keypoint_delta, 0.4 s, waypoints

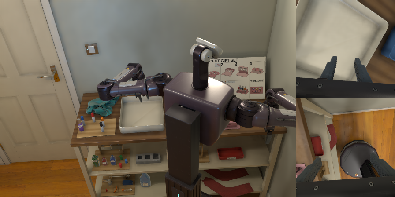R 554 1296 1206, 0 100 0, 0 0 -100, 110. L -134 1271 1564, 8 98 19, 91 -15 39, 39. Base. Camera 1440, -5 63 78, 100 9 0

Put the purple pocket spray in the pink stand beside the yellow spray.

R501500500500499500500500500 L411492488478506505473497494 B500500500
